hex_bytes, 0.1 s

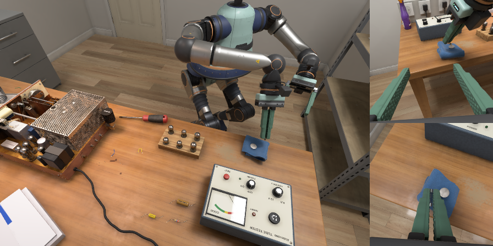R 280 502 408, -1 82 -57, -100 1 4, 5. L 411 480 521, -47 33 -82, -87 1 50, 80. Camera 574, 1 74 68, 100 -1 0

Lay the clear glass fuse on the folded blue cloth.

80180185D800800800F0080080080080080080000F
